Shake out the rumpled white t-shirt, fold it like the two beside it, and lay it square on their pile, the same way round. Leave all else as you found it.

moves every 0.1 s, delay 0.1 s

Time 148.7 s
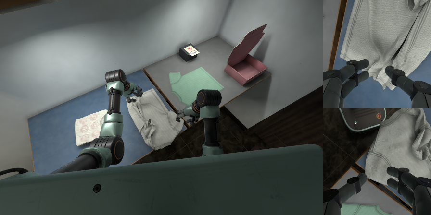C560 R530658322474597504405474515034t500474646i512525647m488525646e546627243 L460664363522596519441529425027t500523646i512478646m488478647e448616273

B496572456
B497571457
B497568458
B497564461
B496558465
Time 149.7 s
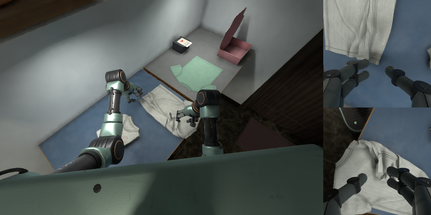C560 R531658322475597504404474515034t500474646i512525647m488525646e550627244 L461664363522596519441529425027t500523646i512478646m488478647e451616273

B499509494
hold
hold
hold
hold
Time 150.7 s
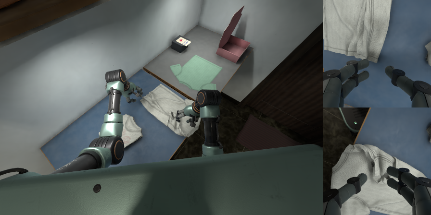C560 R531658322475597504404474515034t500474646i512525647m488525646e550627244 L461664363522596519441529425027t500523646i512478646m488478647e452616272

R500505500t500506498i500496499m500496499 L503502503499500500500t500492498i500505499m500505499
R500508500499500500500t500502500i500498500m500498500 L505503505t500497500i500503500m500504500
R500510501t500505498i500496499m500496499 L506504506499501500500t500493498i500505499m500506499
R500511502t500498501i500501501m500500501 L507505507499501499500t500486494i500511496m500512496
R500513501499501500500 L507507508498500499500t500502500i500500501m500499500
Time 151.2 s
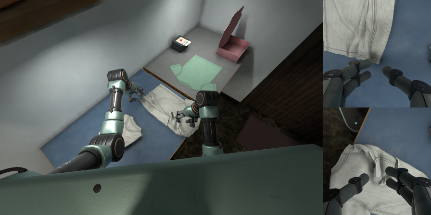C560 R530662322475597503404474515026t500478644i512521646m488522646e551627244 L463666365523596517440528425015t500516644i512483646m488484646e452613276

R499514501 L507507509498500500500t500506502
R498514502499500501500t500499500 L508508508498501500500i500495502
R498515502499500501500 L508508508
R498515501 L508509509499500499500
R497515501499500500500 L507510508498500499500
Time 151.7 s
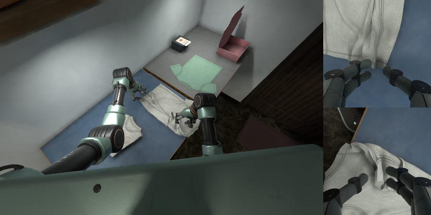C560 R530670323474596501405474516030t500476645i512523647m488523647e552627245 L467671370523596514440525424019t500518645i512482646m488482646e452608283

R497515501499500500500 L506511506498501499500
R496514501499501500500 L505512505498501500500
R496513500499501500500 L503512504
R497511500 L502510502499500500500
R497509500499500500500 L501509500499500499500
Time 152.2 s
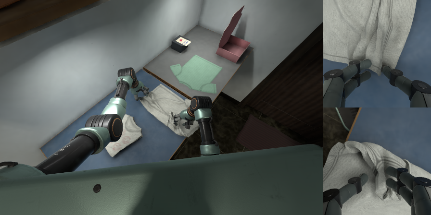C560 R528677324474596499405474518030t500476645i512523647m488523647e551627245 L469677373524597510439523424019t500518645i512482646m488482646e451602289

R497507500 L500507499499500499500
R497506500 L500506499
R499503500 L499503499
hold
hold
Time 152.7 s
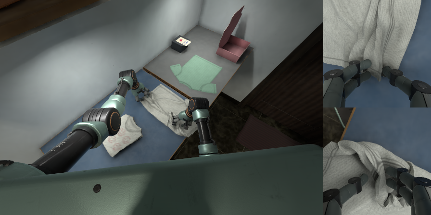C560 R527681324474596498405474518030t500476645i512523647m488523647e551627246 L470681374525596509439523424019t500518645i512482646m488482646e450599293

R500499499
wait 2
Rt500503499i500496499m500497499 L502499497
Rt500511497i500490497m500490497 L503499496
Rt500520493i500484495m500484495 L503499496t500497499i500503499m500502499
Rt500524490i500481493m500481493 L502499497t500500501i500501500m500501500
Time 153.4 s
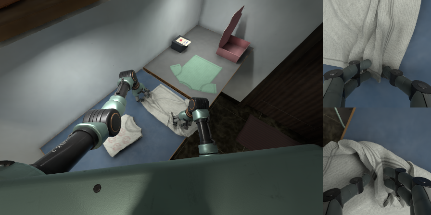C560 R527681324474596498405474518017t500483644i512517645m488517645e551627246 L470681373525596509439523424019t500518645i512482646m488482646e450599292

Rm500485495 Lt500497499i500503499m500502499
Rt500505499i500494499m500493499 Lt500492497i500506498m500506498
Rt500501502i500498501m500497501 Lt500487495i500510497m500510497
Rt500499502i500499501m500499501 Lt500483492i500514495m500514495
Rt500501501i500497500m500497500 Lt500484492i500513495m500513495
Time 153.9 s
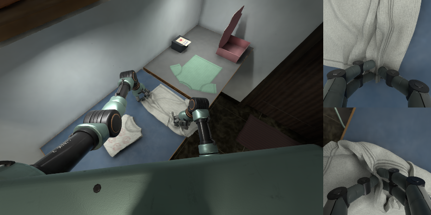C560 R527681325474596498405474518000t500494641i512508644m488508644e551627246 L471681373525596509439523424000t500505640i512493643m488492643e450600292

Lt500489495i500510496m500510497
Rt500503500i500496499m500496499 Lt500489495i500510496m500510497
Rt500509496i500491496m500491496 Lt500488494i500512495m500511496
Rt500512494i500489495m500488495 Lt500487493i500513495m500512495
Rt500516491i500485493m500484493 Lt500486492i500514494m500512494
Rt500517491i500485493 Lm500513494
Ri500485493m500484492 Lt500485492
Rt500517490i500485493m500483492 Li500514493
R501497498 L500497497
R502495497 L499494496i500515493m500513494
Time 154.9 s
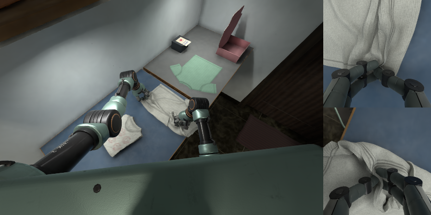C560 R527680324474596498405474518000t500495642i512506644m488507645e551627246 L471681372525596509439523424000t500503641i512494644m488495644e451600291

R503493495 L498491495
R503492495 L497489495t500485491m500514493
R504491495 L497490495t500484491
R504491495 L496490495
R503493495 L497491495
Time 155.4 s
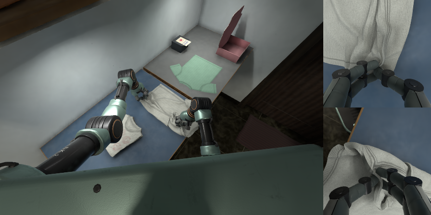C560 R529677323474596498405474518000t500495642i512506645m488507645e552627244 L469676371525596509439523424000t500502641i512494645m488495644e451605287

R503494496 L497492496i500516492m500514493
hold
hold
hold
Lt500484490
hold
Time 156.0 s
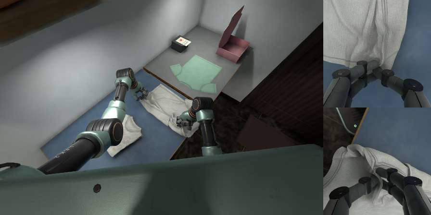C560 R530675322474596498405474518000t500495642i512506645m488507645e553627244 L469675370525596509439523424000t500502641i512494645m488495644e451606286

hold
R500498498 L499498497
R500498497500501501500 L497497495
R501499496 L495497493
R502499496500501501500 L493496492
R501498496500502501500 L493497491501501499500
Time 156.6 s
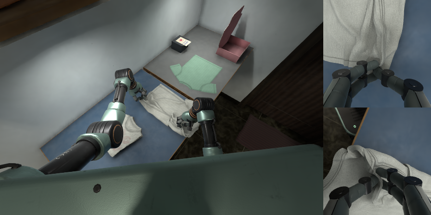C560 R530675321473596498405473519000t500495642i512506645m488507645e554627243 L467674368525596509439523424000t500502641i512494645m488495644e451608283

R501498495500502502500 L492497491
R501499494 L492498490
R502499494500501501500 L492498489
R502498495500502502500 L492499488
R502498495500502502500 L491498489
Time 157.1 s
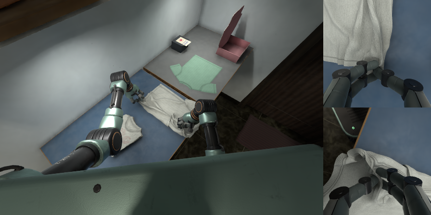C560 R531675319470595499407471521000t500495642i512506645m488507645e556627241 L463673363526596510439524425000t500502641i512494645m488495644e450612279

R502498494500502502500 L491499489
R502499494500502501500 L491500489
R502499494500502501500 L491501488500500501500
R502498494499502502500 L492501489
R502498494499502502500 L492502489500499502500
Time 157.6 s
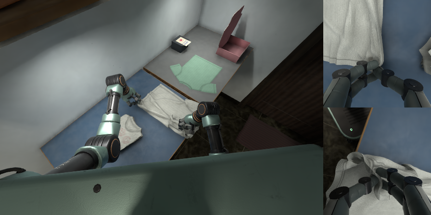C560 R532674316467594499409468525000t500495642i512506645m488507645e560627238 L458674358525596510439523424000t500502641i512494645m488495644e448616272

R502498495500502501500 L493502490501499502500
R502499496500501501500 L493503490501500503500
R502499496500501501500t500518490 L493503491
R501499496500501501500 L495503492500500502500
R501498496500502501500 L496502493500500502500
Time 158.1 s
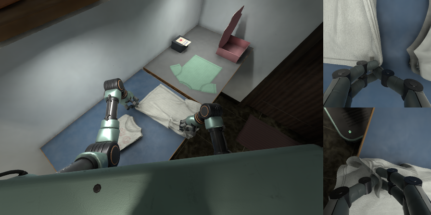C560 R533674314465594500410466528000t500495642i512506645m488507645e563627236 L455675353521597511438522424000t500502641i512494645m488495644e448619268

Ri500484492 L497501495
R501499498m500482491
L499499499
hold
hold
hold
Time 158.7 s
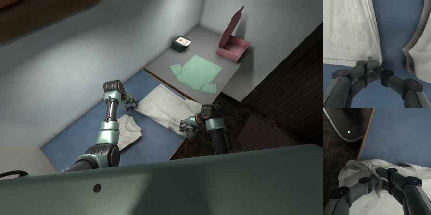C560 R533674314465594500410466529000t500495642i512506645m488507645e564626235 L454676352520597510438521424000t500502641i512494645m488495644e448619266

R499499498500500501500 L501496501
R499498496501501502500 L502494503
R499498495501501502500 L504492505501500499500
R499498495501501502500 L505492505501500498500
R499499495501501502500 L505492506
R499499495501502503500 L505493507501500499500
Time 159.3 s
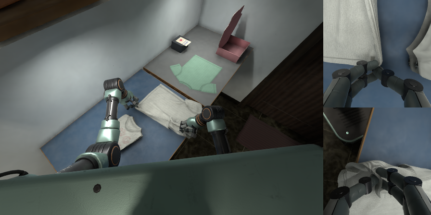C560 R532673312462592502412463529000t500495642i512506645m488507645e565626232 L456673354522597511439523424000t500502641i512494645m488495644e448618269

R500499496501502503500 L506494508501500499500
R500499497501501503500 L507495509500500498500
R501501498501501503500 L508497509
R501502498501502503500 L508499510
R502504499501502503500 L509500511499500499500
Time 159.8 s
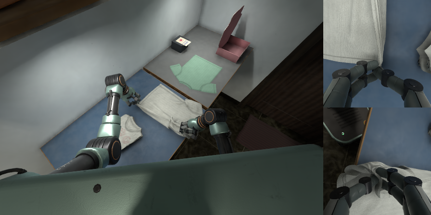C560 R532674311457590504415458531000t500495642i512506645m488507645e570625230 L459671359524596511439524424000t500502641i512494645m488495644e449615274

R502505499501502503500 L509500512499500498500
R501505499501502503500 L509501511
R501505499502502503500 L509502510500500499500
R501504499 L508502510
R501504499501501502500 L508503509499500500500
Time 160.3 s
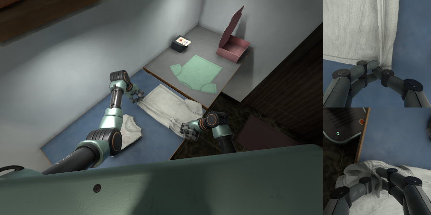C560 R533676311453588508418453533000t500495642i512506645m488507645e574624228 L464673365526596510439524424000t500502641i512494645m488495644e450610281

R501504500501501503500 L508505509499500501500
R501504500501501503500 L508507509500500502500
R501504500501501502500 L506508507500500502500
R500503499501501501500 L505507505499500502500
R500503499501501501500 L503507504499500503500
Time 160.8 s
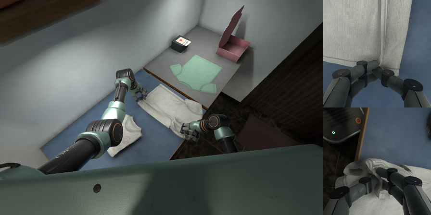C560 R533679312449586510421449534000t500495642i512506645m488507645e576623227 L468676370523597509439521424000t500502641i512494645m488495644e451604287

R500502500501501502500 L503507503500500503500
R501502500 L503507502500500503500m500514493
L502505501500500503500
R500501499 L501502500
L500500499501500501500
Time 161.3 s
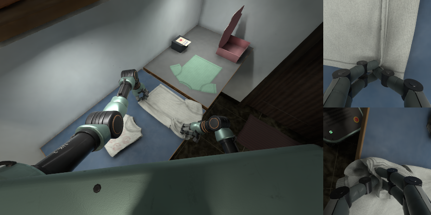C560 R533680312448584511422447534000t500495642i512506645m488507645e577623227 L469680372518598507438517424000t500502641i512494645m488495644e452600291

hold
hold
L499499499
hold
L498499498
L497499497
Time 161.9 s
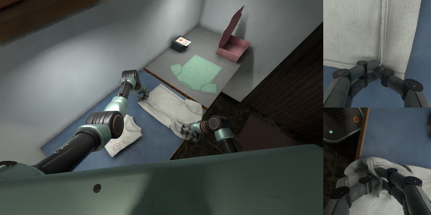C560 R533680312448585511422447534000t500495642i512506645m488507645e577623227 L469680372518598508438518424000t500502641i512494645m488495644e452601291

Rt500512494i500489495m500487494 L497499496t500490494i500511495m500509495
Rt500499500i500500499m500499499 Lt500502501i500500499m500499500
R500498499t500489503i500509502m500508501 L499499497t500513504i500491502m500490502
R500497499m500507501 L499499498
R501496499t500484503i500514502m500512501 L499498498t500516503i500488502m500487502
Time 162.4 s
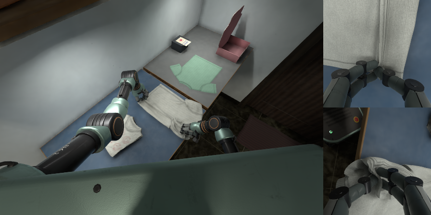C560 R533680312448585511422447534004t500489644i512510646m488511646e577623227 L469680371518598508438518424002t500510644i512490646m488490646e452602289

R501496498t500494501i500506501m500505501 L500496499t500506501i500495501m500495501
R504495498501499499500t500493500i500507500m500507500 L500495499t500506500i500493500m500494500
R506492498501498498500 L500494499501500499500
R508489499501497497500t500497500 L499492498502500498500i500497500
R510487501501497497500 L499490498503500498500
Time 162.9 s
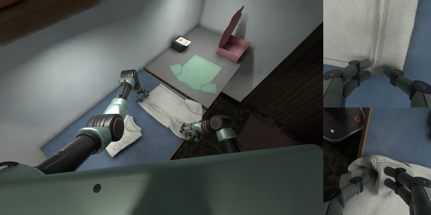C560 R535677311449585511420448532027t500477645i512521647m488521647e580622227 L469679371519598509438519424024t500521645i512480647m488480647e452604288

R510485506502496496500 L499489499503500498500
R510484509502495495500 L499488499503500497500
R509483513503494495500 L497487499503500497500
R508483515502494495500 L497486499504500497500
R506484517502494494500 L497487498504500497500
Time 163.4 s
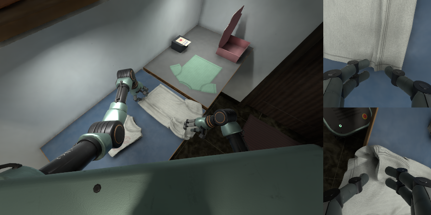C560 R541670316455589510414454523028t500477646i512522647m488522647e585622234 L468673371523596514439526425025t500522645i512479647m488479647e452608283

R505485518502494494500 L496487498504500497500
R503488519502495495500 L495487498503500497500
R502490520502495495500 L495487498503500497500
R501492519502495495500 L495489499503499497500
R500494516502496496500 L495491499503499497500
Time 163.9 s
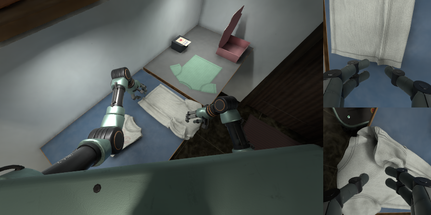C560 R543664326463592509409462513028t500477646i512522647m488522647e581624245 L466666371528594520441534427025t500522645i512479647m488479647e451612279

R499496513502497496500 L495493499502500498500
R499497510502497497500 L496494498
R499498505 L498496499501500499500
hold
R500499499
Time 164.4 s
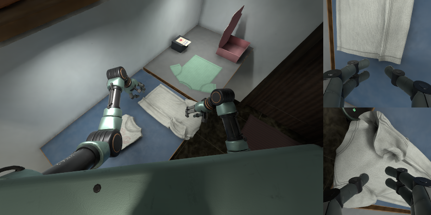C560 R543663332466594510406466507028t500477646i512522647m488522647e577625249 L465664371530592523442537427025t500522645i512479647m488479647e450613277

hold
R499499499t500504500i500496500m500496500
R498501499499496500500t500505500i500495500m500495500
R497503499499492500500t500505500i500495500m500495500
R495505500499489501500t500501500i500499500m500499500
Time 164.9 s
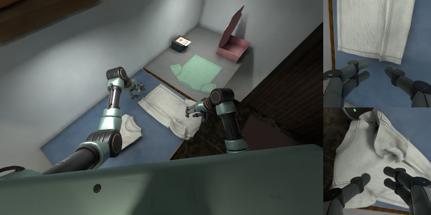C560 R543663332466594507406466503020t500481646i512518647m488518647e576625251 L465664371530592523442537428025t500522645i512479647m488479647e450613277

R494506499499488501500t500507497i500494498m500495498
R494506499499486501500t500502500i500498500m500498500
R494507499498484501500t500506498i500495499m500495499
R493507499498483501500t500511496i500491497m500491497
R492508499498483501500t500501500i500499500m500499500
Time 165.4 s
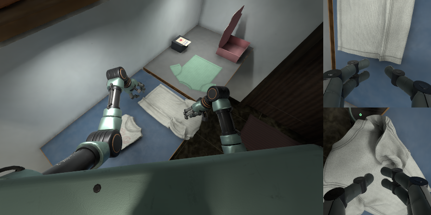C560 R540667332463593495409463480005t500489643i512511645m488512645e572625256 L465664371530592523442537428025t500522645i512479647m488479647e450613277

R492508500498483501500t500495503i500504502m500503502
R493508499498483501500
R493507499498483501500i500503501m500503501
R493507499498484501500t500498500
R493507499499485501500
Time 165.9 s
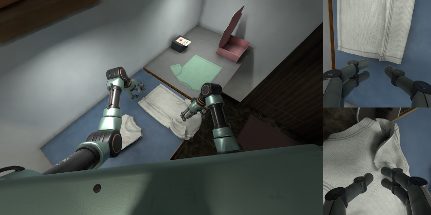C560 R536672331465592481420460455013t500484646i512515647m488515647e565625263 L465664371530592523442537428025t500522645i512479647m488479647e450613277

R494506500499486501500
R495505499499488501500
R495504499499491501500
R496505498499495500500
R497505498500498500500
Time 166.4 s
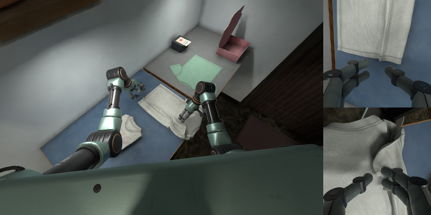C560 R533675331468591472430458442014t500484645i512515647m488515647e560624267 L465664371530592523442537428025t500522645i512479647m488479647e450613277

R498506497
R498508496
R497508496
R497508496
R497507497
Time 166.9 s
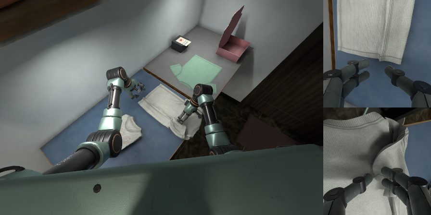C560 R532679330468591473431458442014t500484645i512515647m488515647e559624266 L465664371530592523442537428025t500522645i512479647m488479647e450613277

R497506497
hold
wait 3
Rt500503499i500497499m500497499
R500500499t500510496i500492497m500493497
Rt500515493i500488495m500488495
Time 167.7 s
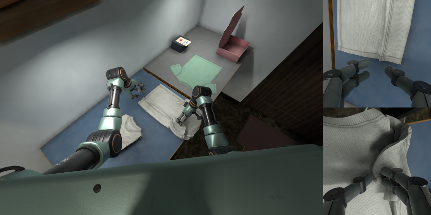C560 R531681329468591473431458442013t500484645i512514647m488515646e559625266 L465664371530592523442537428025t500522645i512479647m488479647e450613277

Rt500514494i500489496m500489496
Rt500510496i500491497m500491497
Rt500514493i500488495m500488495
R500500499t500515492i500487494m500487494
Rt500516491i500486494m500486494
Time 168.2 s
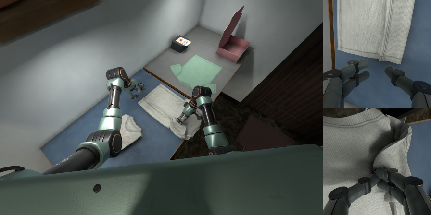C560 R531681329468591473431458442000t500497641i512502642m488506644e559625266 L465664371530592523442537428025t500522645i512479647m488479647e450613277

Rt500515492m500486494
hold
Rt500515491i500490495m500485493
R500497500500501500500t500516491
R501496500499502501500i500489495
R502495500499503501500m500484493
R504495500499504502500
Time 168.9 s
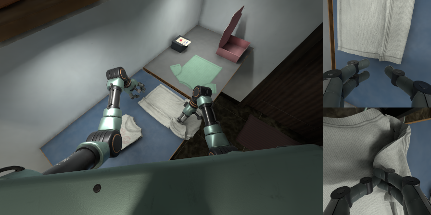C560 R532681329467590472430457443000t500497642i512501643m488506644e560625266 L465664371530592523442537428025t500522645i512479647m488479647e450613277

R505494501499505502500t500516490i500489494
R506494502499505502500t500517490
R507495502499505502500m500484492
R508497502499506502500i500488494
R508499502499506503500
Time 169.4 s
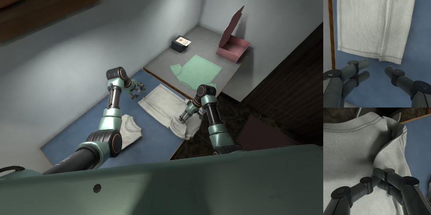C560 R535678331462589474427454450000t500497642i512501643m488506645e565624266 L465664371530592523442537428025t500522645i512479647m488479647e450613277

R508500502499506503500m500483492
R508501502498506502500
R507502502498506502500
R506502502499505502500
R505502502500504502500
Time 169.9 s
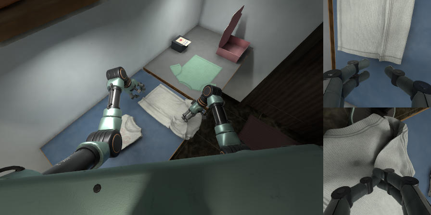C560 R538679332455586476424449460000t500497642i512500643m488505645e571623267 L465664371530592523442537428025t500522645i512479647m488479647e450613277

R504502501500503501500t500518489
R502502500499503501500
R501501500
hold
hold
